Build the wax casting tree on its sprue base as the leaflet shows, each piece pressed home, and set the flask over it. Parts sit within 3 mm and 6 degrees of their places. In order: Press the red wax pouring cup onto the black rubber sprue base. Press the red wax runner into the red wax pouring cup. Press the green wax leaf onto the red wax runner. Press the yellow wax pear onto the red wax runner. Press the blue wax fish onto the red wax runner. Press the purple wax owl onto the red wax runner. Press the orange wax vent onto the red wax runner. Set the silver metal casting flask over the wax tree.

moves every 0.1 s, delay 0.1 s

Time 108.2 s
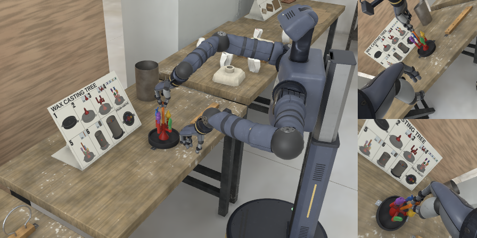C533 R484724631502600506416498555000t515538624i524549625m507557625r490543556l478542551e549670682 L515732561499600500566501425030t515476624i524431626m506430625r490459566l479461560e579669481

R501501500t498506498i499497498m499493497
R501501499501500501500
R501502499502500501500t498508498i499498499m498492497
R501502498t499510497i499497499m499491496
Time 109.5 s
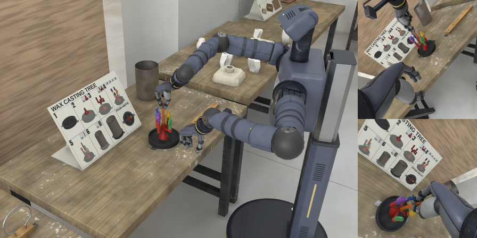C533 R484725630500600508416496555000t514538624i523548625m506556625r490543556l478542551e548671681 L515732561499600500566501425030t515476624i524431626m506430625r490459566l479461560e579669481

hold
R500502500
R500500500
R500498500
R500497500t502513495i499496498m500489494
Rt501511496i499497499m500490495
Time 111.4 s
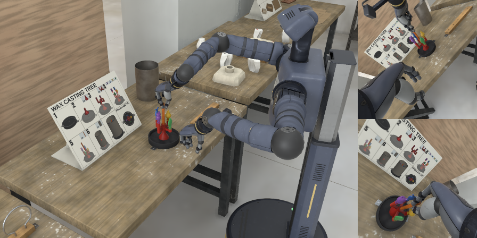C533 R484725630501600508416496555008t514533624i523549624m505563625r490543557l478541551e548670681 L515732561499600500566501425030t515476624i524431626m506430625r490459566l479461560e579669481

R500501501i501526499m501508500r500498507l501498506
Ri500516500m501501500r500500504l501500503
Ri500501501r500500504l500500503
Ri500496502r500500502l500500502
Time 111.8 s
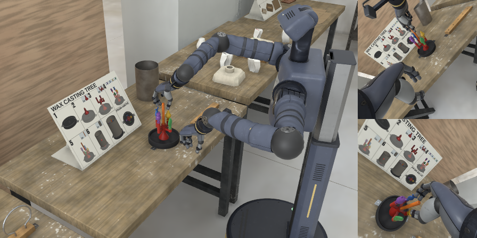C533 R484725630501600508416496555033t515524624i524574624m506570625r490541563l478540557e548670681 L515732561499600500566500425030t515476624i524431626m506430625r490459566l479461560e579669481

R501500499r500500502
Ri500497501
Rr500500501l500500501
Rr500499501
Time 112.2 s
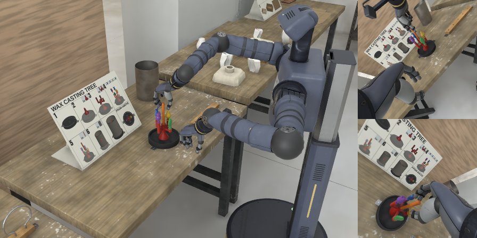C533 R484725630501600508416496555031t515524624i524570625m506570625r490541565l478540559e548670681 L515732561499600500566501425030t515476624i524431626m506430625r490459566l479461560e579669481

hold
R500496500r500499501l501499501
R500489501
R500482502
R499477504
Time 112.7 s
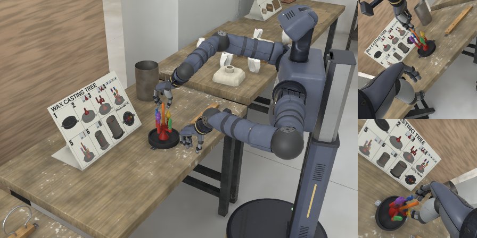C533 R484721630501600508416496555031t515524624i524570625m506570625r490540566l479539560e549668681 L515732561500600500566501425030t515476624i524431626m506430625r490459566l479461560e579669481

R498475506
R498475507
R499481505
R499491502
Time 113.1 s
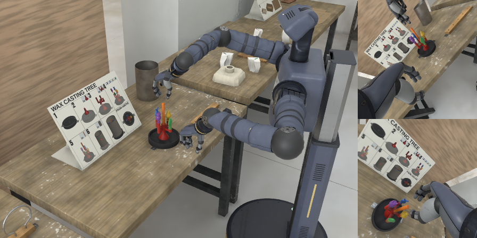C533 R483711633501600508416496555031t515524624i524570625m506570625r490540566l479539560e550663682 L515732561499600500566501425030t515476624i524431626m506430625r490459566l479461560e579669481

hold
hold
hold
Rt500498500i500503500
Rt500484502i501519500m501510501r500499505l500500501
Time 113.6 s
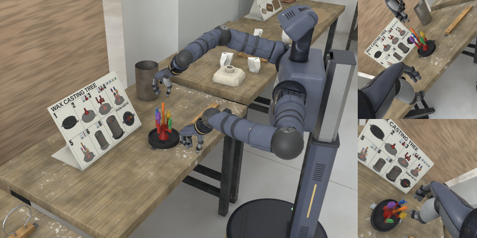C533 R483710633501600508416496555031t515524624i524570625m506570625r490540566l479539560e550663682 L515732561500600500566501425030t515476624i524431626m506430625r490459566l479461560e579669481

Rt500463497i500538494m500529498r498509529l500500515
Rt500449487i498546488m499546491r495545548l497520540
Rt500457482i497538484m498548483r493580535l492562539
Rt499474485i497524487r499581509l489584508
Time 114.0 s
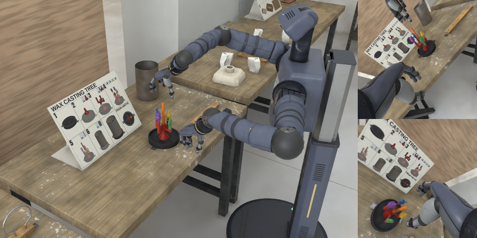C533 R483710633501600508416496555096t515481620i523612618m506606621r485562608l478545590e550663682 L515732561499600500566501425030t515476624i524431626m506430625r490459566l479461560e579669481

Rt500489491i499512492m499516491r503549491l492566484
Rt500496496m499505496r504519491l499526484
Rl501508491
L501500500
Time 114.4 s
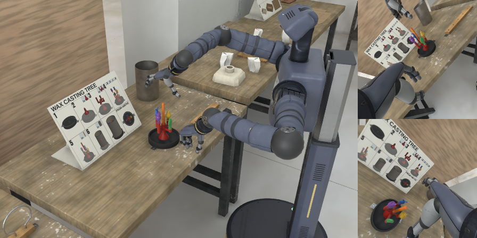C533 R483710633501600508416496555096t515464607i521629608m504630608r487629606l469622588e550663682 L515732561499600500566501425030t515476624i524431626m506430625r490459566l479461560e579669481

Rr500501499 L503500500 B503500500
L506500499 B506500500
L508500498 B508500500
L509500498 B510500500
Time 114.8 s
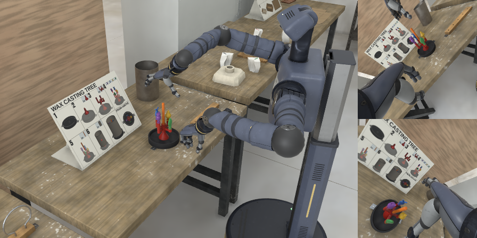C533 R482710633501600509416496555096t515464606i521629607m504630608r488631604l469625583e548663683 L516732561499600500566501425030t515476624i524431626m506430625r490459566l479461560e579664482

L512500497 B512500500
L513500497 B513500500
L514500497 B514500500
L514500496 B515500499
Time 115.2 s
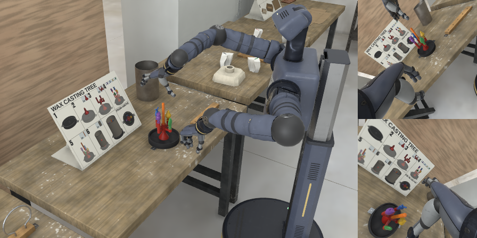C533 R477710634501600508416496555096t515464606i521629607m504630608r488631604l469625583e542663684 L516732561499600500566501425030t515476624i524431626m506430625r490459566l479461560e578656484

L514500496 B514500499
L513500497 B513500500
L512500498 B512500500
R501499500 L510500498 B510500500
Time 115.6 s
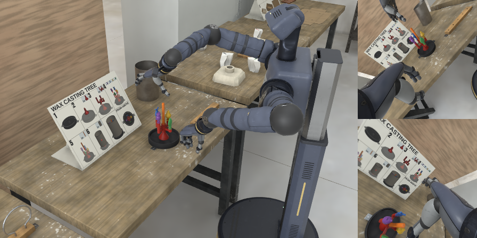C533 R470711636501600508416496555096t515464606i521629607m504630608r488631604l469625583e537663686 L516732561499600500566501425030t515476624i524431626m506430625r490459566l479461560e577650487

L507500498 B507500500
L505500499 B505500500
hold
hold
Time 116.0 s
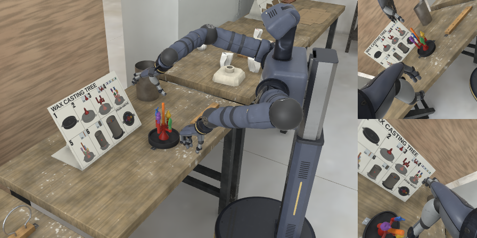C533 R468710637501600508416496555096t515464606i521629607m504630608r488631604l469625583e535663686 L515732561499600500566501424030t515476624i524431626m506430625r490459566l479461560e577648488

hold
R501500506
R502500513499499500500
R503500521499498499500
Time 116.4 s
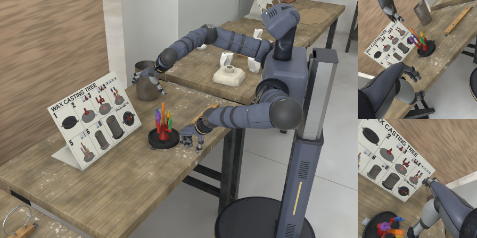C533 R468710639501600508416496555096t515464606i521629607m504630608r488631604l469625583e535663689 L515733561499600500566501424030t515476624i524431626m506430625r490459566l479461560e577648488

R503500528499497499500
R503500534499497499500
R504499537499497499500
R505498537498497499500
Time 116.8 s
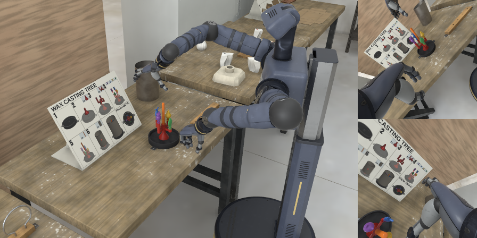C533 R469710651502600507414498551096t515464606i521629607m504630608r488631604l469625583e540663703 L515733561500600500566501425030t515476624i524431626m506430625r490459566l479461560e577648488

R505498537498496499500
R506498537498496499500
R506499537499497499500
R504499537499497499500
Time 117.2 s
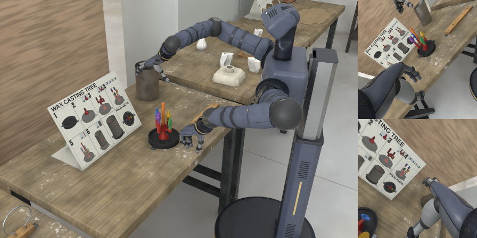C533 R472710668503600504411500546096t515464606i521629607m504630608r488631604l469625583e547663717 L515732561500600500566501425030t515476624i524431626m506430625r490459566l479461560e577648488

R503499536498497498500
R501500536498497498500
R499501537499496499500
R495502537499496499500
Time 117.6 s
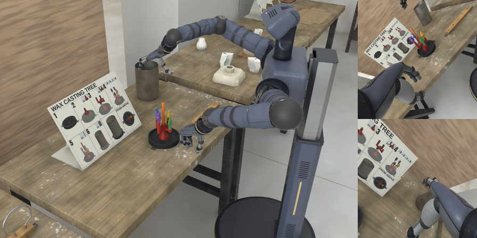C533 R473710684505600502409504541096t515464606i521629607m504630608r488631604l469625583e555666728 L515732561499600500566501425030t515476624i524431626m506430625r490459566l479461560e577648488

R492503537499497499500
R490504538499497499500
R490504538498497499500
R490504538498497500500
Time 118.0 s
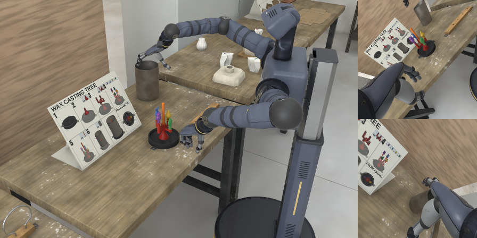C533 R469711701507600500407506536096t515464606i521629607m504630608r488631604l469625583e559669733 L515732561499600500566501425030t515476624i524431626m506430625r490459566l479461560e577648488

R490503537499497500500
R490503536499497499500
R490504535499496499500
R490504535499497500500
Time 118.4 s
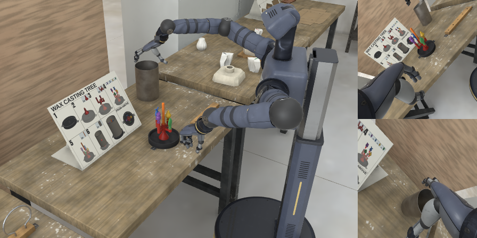C533 R464713719508600498405509530096t515464606i521629607m504630608r488631604l469625583e560672734 L516732561499600500566501425030t515476624i524431626m506430625r490459566l479461560e577648488

R490504535
R490505534
R489507532500500500500
R493515521
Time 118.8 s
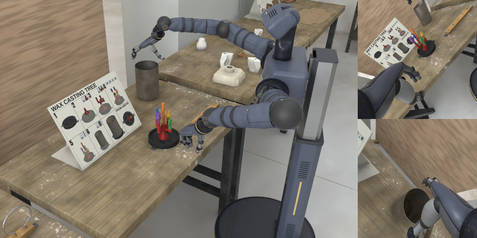C533 R460715732508600497405509529096t515464606i521629607m504630608r488631604l469625583e558674733 L516732561499600500566501425030t515476624i524431626m506430625r490459566l479461560e577648488

R497524510
R500522504
R501515501
R501507500
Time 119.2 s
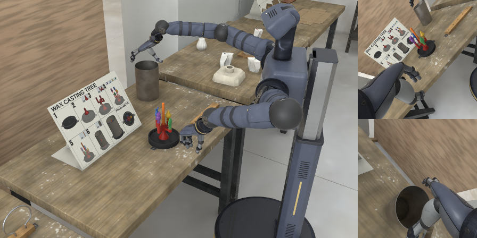C533 R459724737509600497405509529096t515464606i521629607m504630608r488631604l469625583e558678733 L515732561499600500566500425030t515476624i524431626m506430625r490459566l479461560e577648488

hold
hold
hold
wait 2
R499499500
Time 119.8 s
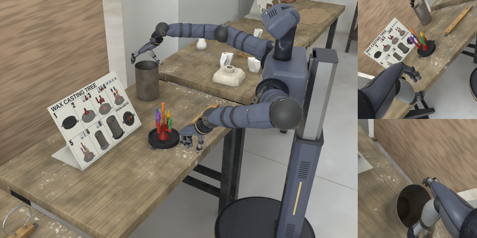C533 R459725737509600498405509529096t515464606i521629607m504630608r488631604l469625583e558678733 L515732561499600500566500425030t515476624i524431626m506430625r490459566l479461560e577648488

hold
hold
hold
R500504501t500502501i500498501m500500501r500498502l500499502
R500508501500499500500t500506504i500496502m500498501r500496503l501497503
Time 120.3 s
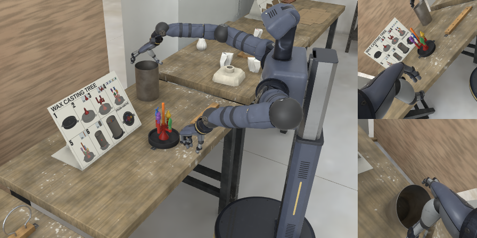C533 R458725737508600497405509529096t515464606i521629607m504630608r488631604l469625583e558679733 L515732561499600500566501425030t515476624i524431626m506430625r490459566l479461560e577648488

R501510501t500503502i500498501m500499501r500497503
R501509502t500510507i500494504m500496502
R501506501t501520511i499489506m500494503
Rt501527513i499485507m500491503
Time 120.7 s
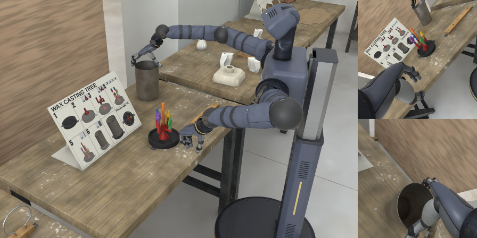C533 R459729737509600498404509528096t515471612i521624611m504627610r488627607l471620589e558680733 L515732561499600500566500425030t515476624i524431626m506430625r490459566l479461560e577648488

R500500500t500496498i500503499m500502500r500496503l500500501
Rt500494497i500504499m500504499
Ri500503499
Rt500499500i500499500m500500501r500497503l501499502
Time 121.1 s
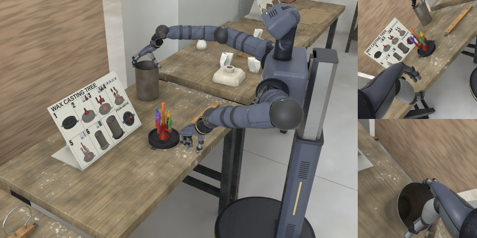C533 R459729737509600497405509528096t515472613i521624612m504627611r488624610l471619590e558680733 L515733561499600500566501425030t515476624i524431626m506430625r490459566l479461560e577648488

Rt500502502i500498501m500498501
Rt500498499i500498502m500498502r500497502
Rt500501501i500499502m500496504r500494504l500495505
Ri500497503l500495505
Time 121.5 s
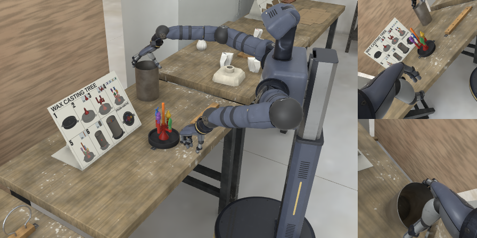C533 R459729737509600498404509528096t515472613i521623613m504625612r488621613l472617593e558680733 L516732561499600500566501425030t515476624i524431626m506430625r490459566l479461560e577648488

Ri500502499m500496504r500495503l500495504
Rt500502501m500495504r500495503l500495504
Rt500502502m500494504r500495503l500496503
Rt500503502m500494504r500501500l500496503
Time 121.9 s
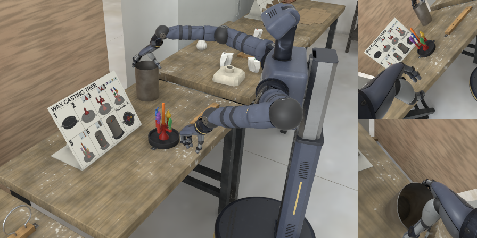C533 R458729737508600498404509528096t515475615i521624612m504620617r488616616l472610598e558680733 L515732561499600500566500425030t515476624i524431626m506430625r490459566l479461560e577648488

Rt500504503m500499500l500493504
Rt500508504i500495503m500496501r500499500l500504497
Rt501521507i500487506m500491502r500496501
Rt502536508i500481508m500486503r500494502
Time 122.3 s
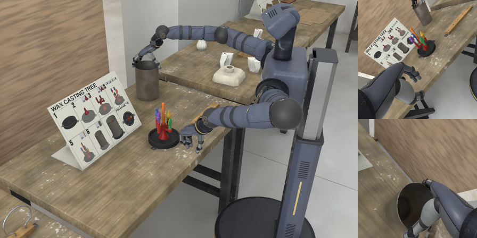C533 R459729737508600498404509528096t515478618i521621614m504620618r488616616l472610598e558680733 L516732561499600500566501425030t515476624i524431626m506430625r490459566l479461560e577648488

Rt502540507i500481507m501484503r500493502
Rt502540507i500482507m501483504l500499501
hold
R500498500i499482507
R500495500m500482504
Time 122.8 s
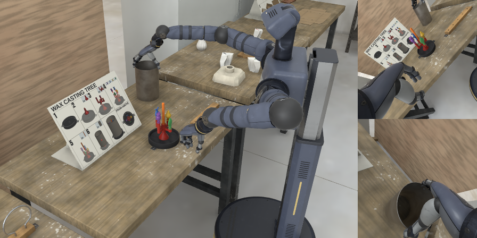C533 R459729737509600497404509528096t515480619i521619614m504619618r487615617l472611598e558680733 L515732561499600500566500424030t515476624i524431626m506430625r490459566l479461560e577648488

R500492500
R501489500
R501487500t498539506r502495502l500501499
R501486499
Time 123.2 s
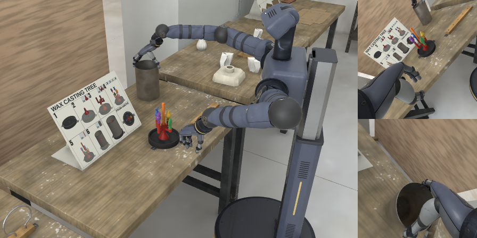C533 R459727738509600497405509528096t517480619i521619615m503618619r487614617l472610598e558679733 L515733562500600500566500424030t515476624i524431626m506430625r490459566l479461560e577648488

R500487499
R500491499
Rt498538506i499483506m501483503r502493502
hold
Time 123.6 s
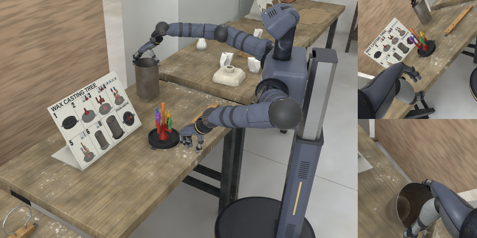C533 R459724738509600497404509528096t515480619i521619615m504618619r487614617l472609599e558678733 L515733562500600500566500425030t515476624i524431626m506430625r490459566l479461560e577648488

hold
hold
hold
R502495498
hold
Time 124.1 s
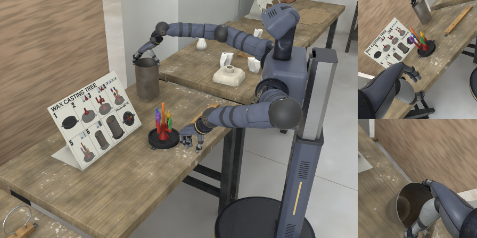C533 R459724737509600497405509528096t515480619i521619615m504618619r487614617l472609599e558678733 L515733562500600500566500425030t515476624i524431626m506430625r490459566l479461560e577648488

hold
hold
Rt499537506i498484506m501482504
hold
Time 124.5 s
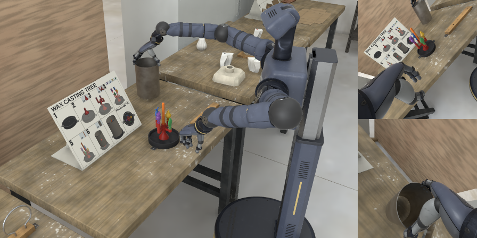C533 R459724737509600497405509528096t515480619i521619615m504618619r487614617l472610599e558678733 L515733562500600500566500425030t515476624i524431626m506430625r490459566l479461560e577648488

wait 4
Rr503492503
hold
hold
hold
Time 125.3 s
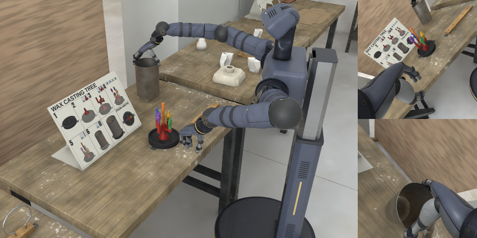C533 R459724737509600497405509528096t515480619i521619615m504618619r488614617l472610598e558678733 L515733562500600500566500425030t515476624i524431626m506430625r490459566l479461560e577648488

Rt498536506i498485506r502491503l500501499
hold
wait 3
R502492498
R504488497
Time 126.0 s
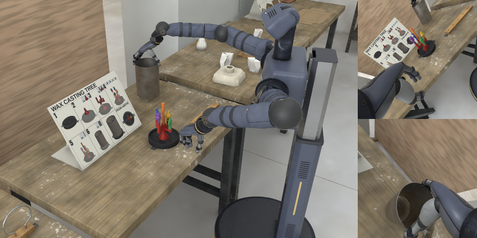C533 R459724737509600497405509528096t515480619i521619615m504618619r488614617l473608599e559678734 L515733562500600500566500425030t515476624i524431626m506430625r490459566l479461560e577648488

R506483495
R507479493
R508476492t498535506i497485505m501481503r503490503
R510474492
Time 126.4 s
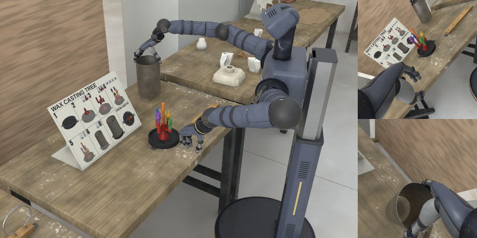C533 R461718735509600498404509528096t515480619i521619615m504618619r488614617l473608599e561675735 L515733562500600500566500425030t515476624i524431626m506430625r490459566l479461560e577648488

R511471490
R512471486
R511472479
R511474474
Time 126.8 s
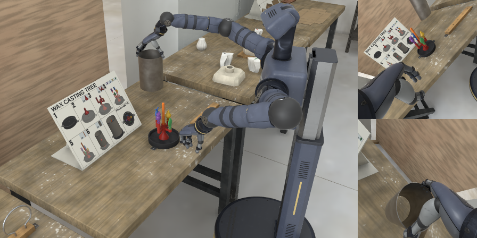C533 R466707730508600498405509528096t515480619i521619615m504618619r488614618l473609599e564670737 L515733562500600500566500424030t515476624i524431626m506430625r490459566l479461560e577648488

R511475472
R512476472
R512477472
R513477472500500501500
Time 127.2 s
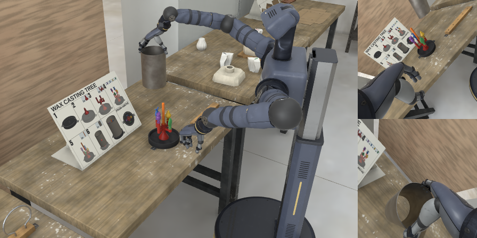C533 R470698718508600498405509528096t515480619i521618615m504618619r488614618l473609599e565665736 L515733562500600500566500425030t515476624i524431626m506430625r490459566l479461560e577648488

R513477472
R512477472
R512477471e498485494
R512478472
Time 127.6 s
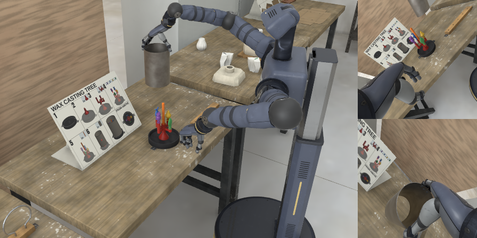C533 R475689706507600498404508528096t515480619i521618615m504618619r488614618l473609599e565660735 L515733562500600500566500425030t515476624i524431626m506430625r490459566l479461560e577648488

R511478472
R510477471
R509478469501500500500t497534506i498487505m501480504r503489504
R509482468
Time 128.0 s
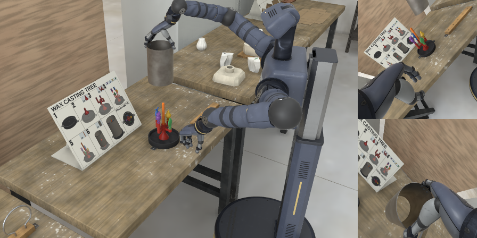C533 R480681693507600498404508529096t515480619i521618615m504618619r488614618l472609599e563655731 L515733562500600500566500425030t515476624i524431626m506430625r490459566l479461560e577648488

R507484467
R506485466r503494502
R506486465
R506488466
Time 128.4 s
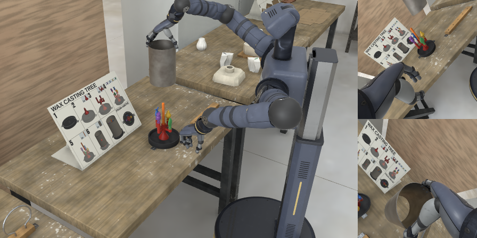C533 R483675679508600499404508529096t515480619i521618615m504618620r488614618l472610599e558650724 L515733562500600500566500425030t515476624i524431626m506430625r490459566l479461560e577648488

R506487466
R506487467e493487480
R505490466
R504494465
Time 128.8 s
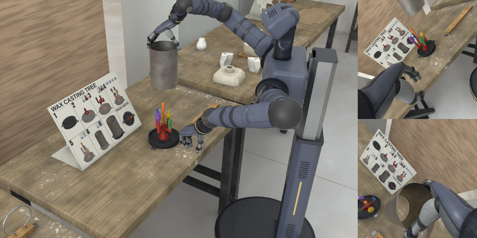C533 R485671664508600499405508529096t515480619i521618615m504618620r488614618l472610599e554645715 L515733561500600500566500425030t515476624i524431626m506430625r490459566l479461560e577649488

R502496464
R500497464
R500498465
R500499467
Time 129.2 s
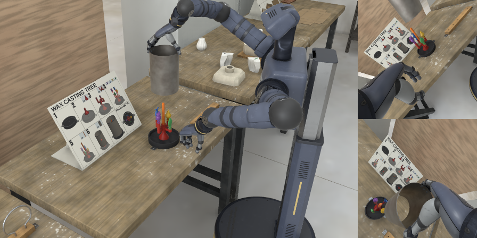C533 R485671648508600499405508529096t515480619i521618615m504618620r488614618l472610599e549643704 L515733561500600500566500425030t515476624i524431626m506430625r490459566l479461560e577649488

R500500470500500501500
R500500474
R500500478
R500500482
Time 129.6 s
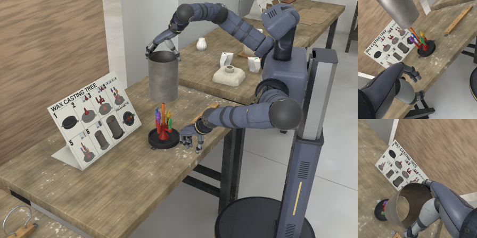C533 R485673634508600499404508529096t515480619i521618615m504618620r488614618l472610598e546642695 L515733561500600500566500425030t515476624i524431626m506430625r490459566l479461560e577649488

R500500487
R500499491
R500500496
R501503499t498533506i498488505
